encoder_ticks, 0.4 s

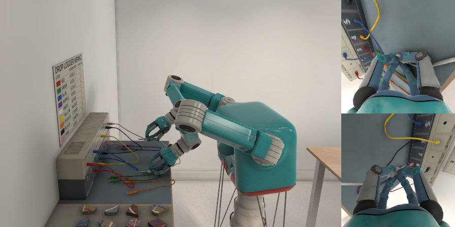R joints 106 55 -82 133 -126 89 -30, 483 -130 98, 77 0 -64, 45 -71 54, 7, tips 0 -16 123, 6 0 118, 0 4 117, -13 0 122. L joints 122 34 -108 126 -132 76 -7, 471 51 18, 77 -4 -64, -50 -67 -55, 9, tips 0 16 122, 5 0 118, 0 -6 119, -14 0 121. Torso joints 276. Base. Camera 521 1290 650, -10 -95 -29, -100 10 2
3258,2676,1117,3559,609,3057,1703,7,0,-16,123,6,0,118,0,4,117,-13,0,122,3431,2430,818,3482,552,2911,1965,9,0,16,122,5,0,118,0,-6,119,-14,0,121,276,0,0,2048

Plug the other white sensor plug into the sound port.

3289,2691,1144,3454,667,3021,1605,0,0,3,112,-5,0,110,0,-6,110,9,0,108,3463,2462,822,3467,573,2854,1907,0,0,-3,111,-14,0,105,0,14,104,12,0,104,276,0,0,2048
